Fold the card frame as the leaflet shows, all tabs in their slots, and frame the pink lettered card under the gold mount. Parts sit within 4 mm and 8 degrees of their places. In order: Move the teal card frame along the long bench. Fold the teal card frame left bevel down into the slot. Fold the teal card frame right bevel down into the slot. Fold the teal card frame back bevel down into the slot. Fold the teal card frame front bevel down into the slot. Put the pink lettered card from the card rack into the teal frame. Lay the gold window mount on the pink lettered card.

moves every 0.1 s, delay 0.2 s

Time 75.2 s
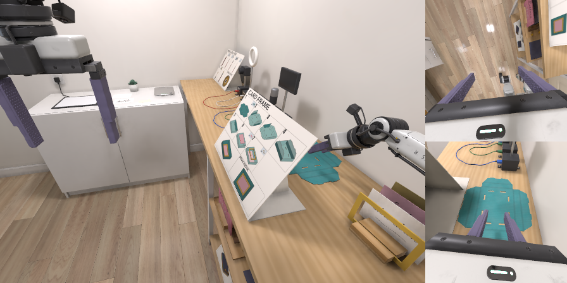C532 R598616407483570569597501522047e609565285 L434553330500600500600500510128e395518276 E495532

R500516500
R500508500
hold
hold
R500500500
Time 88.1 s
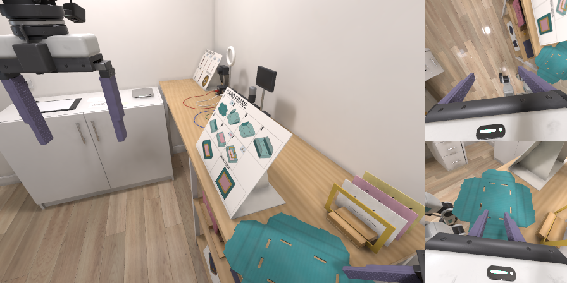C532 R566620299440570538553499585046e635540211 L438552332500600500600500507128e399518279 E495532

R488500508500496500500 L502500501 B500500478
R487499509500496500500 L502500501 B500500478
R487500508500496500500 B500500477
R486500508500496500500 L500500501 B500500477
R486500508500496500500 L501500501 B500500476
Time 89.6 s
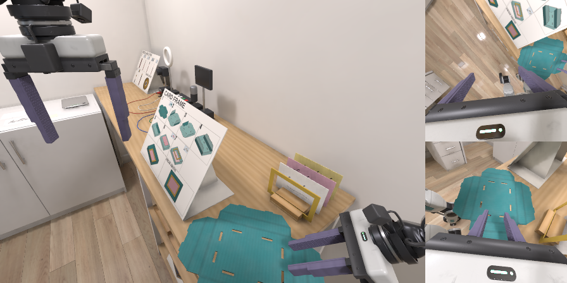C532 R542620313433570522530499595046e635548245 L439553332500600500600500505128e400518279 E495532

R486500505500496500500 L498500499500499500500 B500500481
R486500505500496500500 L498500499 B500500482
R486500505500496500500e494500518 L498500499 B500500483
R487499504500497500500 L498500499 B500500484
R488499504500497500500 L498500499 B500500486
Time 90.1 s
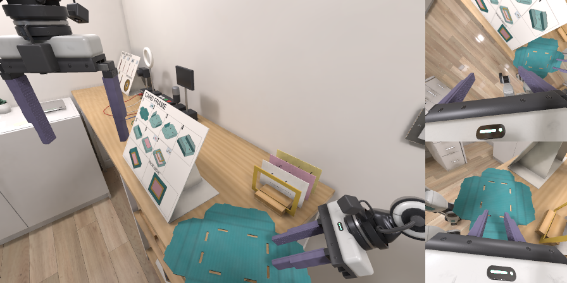C532 R534621316431571517523499597046e632550255 L438553332500600500600500506128e399518279 E495532

R489500503500497500500 L498500499500499500500 B500500487
R490500502500497500500 L497500499 B500500489
R491500502500498500500 L497500498 B500500490
R491500502500498500500 L497500498500499500500 B500500492
R493500502500498500500 L497500499 B500500493
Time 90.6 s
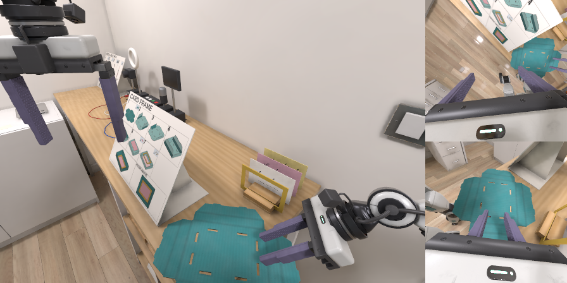C532 R528620317430571512517500599046e629551262 L437553331500600500600500507128e397518278 E495532

R494500501500498500500 L497500499 B500500495
R495501501 L497500498 B500500497
R496501501500499500500 L497500498500499500500
R497500501 L497500498
L498500499
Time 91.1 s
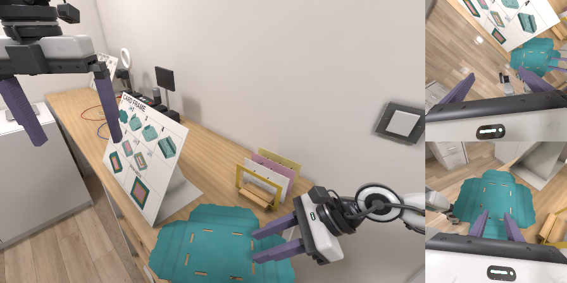C532 R524621318430571510514500599046e627551265 L436553330500600500600500508128e396518277 E495532

R499500500
hold
hold
R500500500
E495510
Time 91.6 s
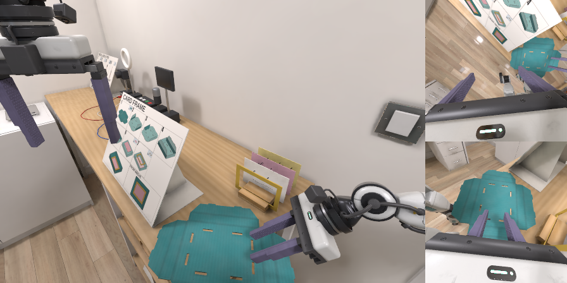C532 R523621319430571510514500599046e627551266 L435553330500600500600500509128e395518276 E495532

E483533
E470560
E463575
E467567
E479543
hold
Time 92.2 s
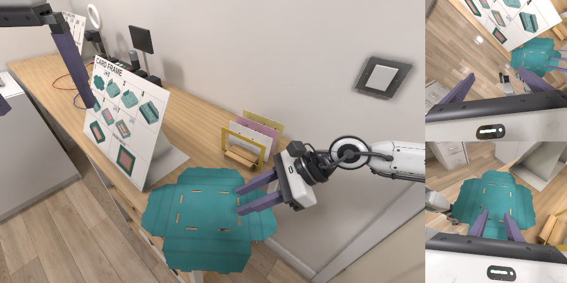C544 R514616322429571503503500600046e622547281 L425548324500600500598500519128e391514266 E489544

hold
hold
hold
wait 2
R498500500500500498504 L504508500500501500460e499499498
R495500500500500495500 L508518500500502500460e497499496
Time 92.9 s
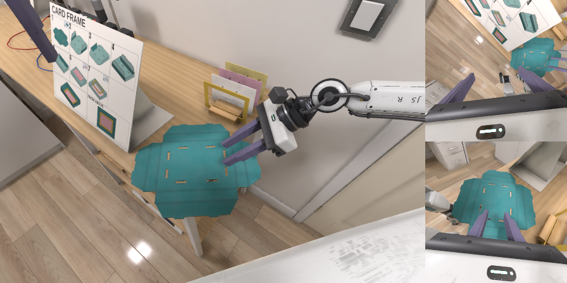C552 R507613324429571497496500600046e618544291 L418545320500600500596500527128e389511260 E484552

R490500499500500492500 L514532501500504500460e496499495
R487500498501499489500 L519544502500505500500e497500496
R485500499501499487497 L521553501500506499500e497509501
R484499499501500486500 L521556499500506499460e496518505
R485499499501500486500 L521557498500506499460e497522507
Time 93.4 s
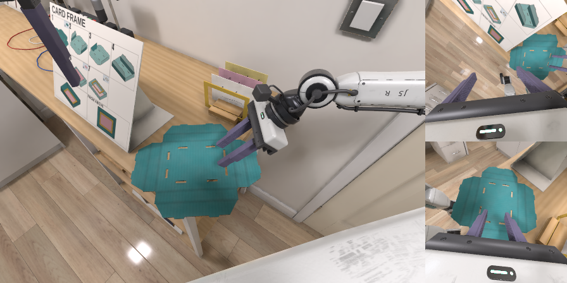C552 R503613323440580497495500600050e609541300 L425562320499600500598501520096e387512259 E484552

R486499500501500487500 L522556499501506499460
R490499500500500491500 L522554500501506500460
R494499500500500494500 L521552500500506500471
L516549501500505499500
R499500499 L509545502
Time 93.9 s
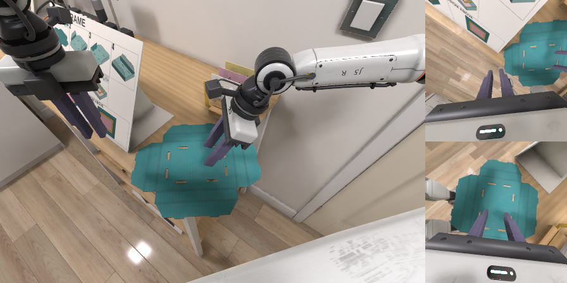C552 R496613323458591498495500600047e596537310 L436590320500600500600500510008e388522263 E484552

L504540501501501500500
L503534500
L502525499
L500516500
L499508500
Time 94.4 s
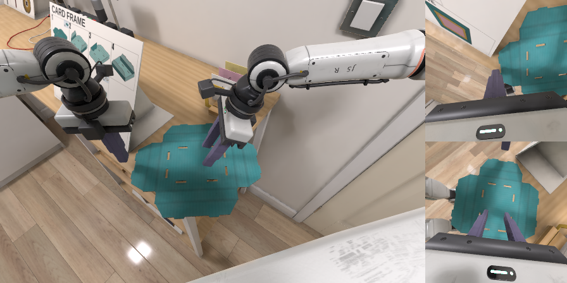C552 R495613323460592498495500600047e594536311 L441615320500600500600500505000e390535268 E484552

hold
hold
hold
R500509500 L500504500
R499517500 L499509500
R499518500 L499512501
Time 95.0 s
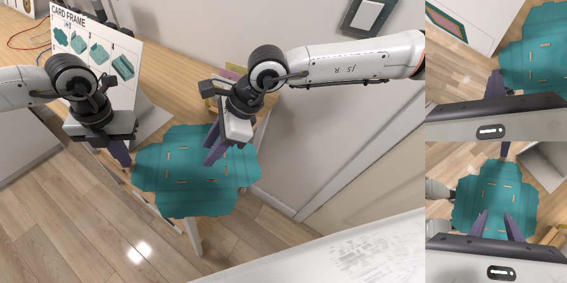C552 R495613323460592498495500600047e594537311 L441619320500600501600500505000e390536268 E484552

R500516500 L501510501
R500514500 L506505500
R500512501 L511501500500500499500
R501510501 L512495500500500497500
R501512501 L508488501500500495500
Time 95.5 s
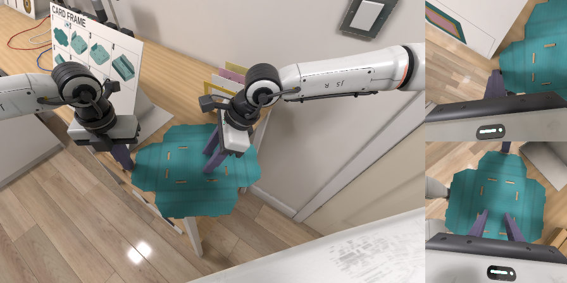C552 R495621323460592498495500600047e593540312 L441622321499600501600501505000e391538269 E484552

R500512501500500499500 L511484501500500493500
L513484502500500492500
R499512501 L514487502
L514491502500501496500
L517497502500500496500
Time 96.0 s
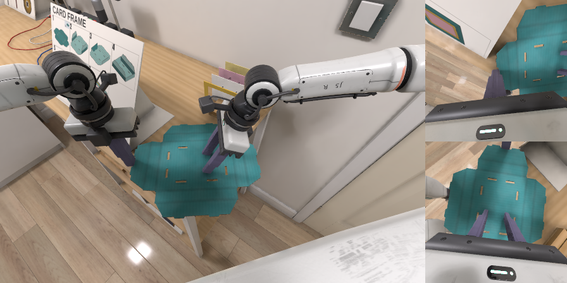C552 R495622323460592498495500600047e593541312 L444617321506600501600494505000e389537268 E484552

L519502502500500496500
L518508502
L511513501500501499500
L504515501500500502500
L502520501499500505500
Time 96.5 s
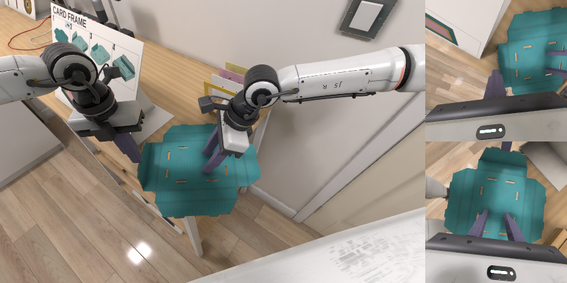C552 R494622324460592498495500600047e592541313 L449614321510600501599490505000e391536269 E484552

L502521501499500507500
L501520501499500508500
L503505502499500508500
R500512501 L503495501499500508500
L505493502500500505500
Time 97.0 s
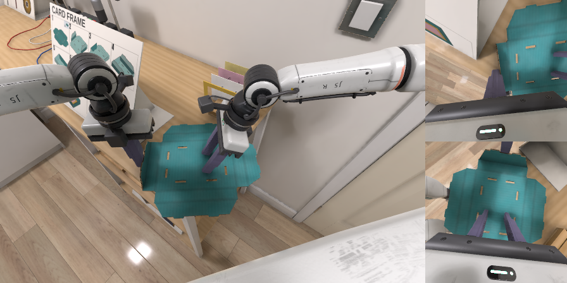C552 R495621323460592498495500600047e593540312 L450619321500600500600500505000e395537273 E484552

L508491502
L511489502500501497500
L513489501500501494538
L514491501500500494500
L515493501500500494500
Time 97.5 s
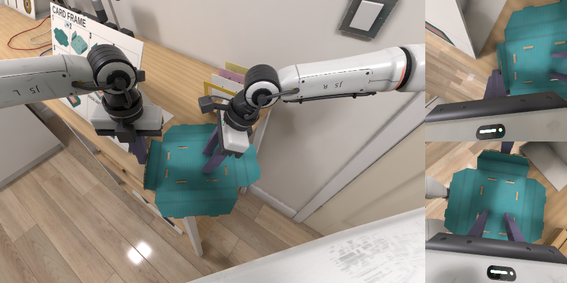C552 R495621323460592498495500600047e593541312 L453615321493600500600507505000e401534276 E484552

L515495501500500492500
L514497501501500490500
L511500502500500492500
L509502503500500495500
L508505502500500498500
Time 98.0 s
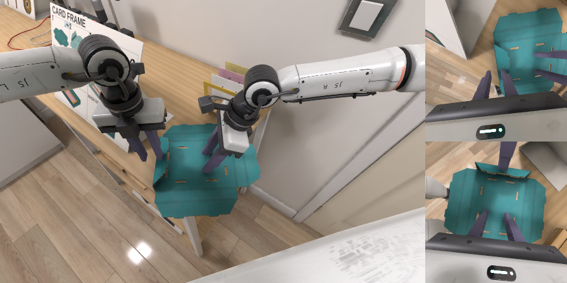C552 R495621323460592498495500600047e593541312 L460611321507600501600493505037e398535275 E484552

L506508501500500501500
L503511502499500502500
L500513502499500502469
L497513501500500502500
L496512501500500504500
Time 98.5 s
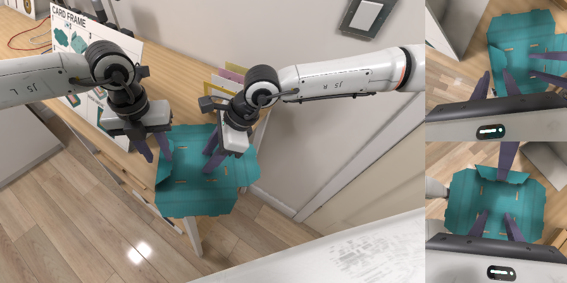C552 R495621323460592498495500600047e593541312 L464614321508600501600492505038e400537276 E484552

L495510501499500507500
L495508501499500509500
L495509501499500509500
L492509501499500508500
L489509501
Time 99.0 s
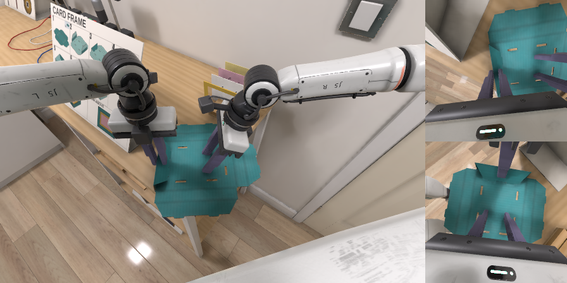C552 R495622324460592498495500600047e593541312 L463617322499600501600501505014e404537279 E484552

L487508500
L486508500499500501500
L488507500499500500519
L495508501500500498500
L503508501500500496500
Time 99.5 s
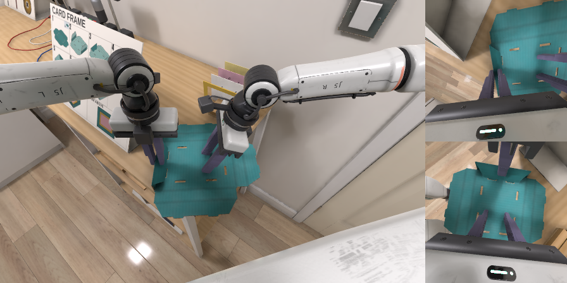C552 R494621324459591498495500600047e592541312 L461617321495600500600505505011e405536279 E484552

L504508501
L502505502499500500500
hold
hold
L500501501
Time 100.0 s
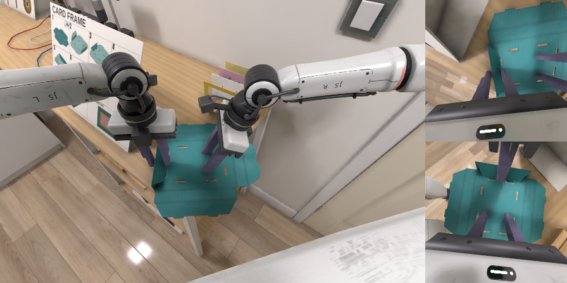C552 R494621323460591498495500600047e593541312 L462619321500600500600500505030e403538278 E484552

hold
hold
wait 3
L499502502
hold
hold
